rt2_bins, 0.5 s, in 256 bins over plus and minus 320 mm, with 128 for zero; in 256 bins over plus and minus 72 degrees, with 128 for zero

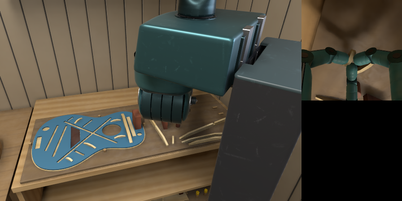R 324 -566 40, 0 0 -100, -73 68 0, 9, tips 0 -15 137, 10 6 136, -10 6 136. Base. Camera -124 366 665, 47 -71 -52, -83 -56 0

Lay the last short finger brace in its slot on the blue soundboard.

0 133 134 130 128 128 131 255 128 128 128 128 128 128 128 128 128 128 128 128
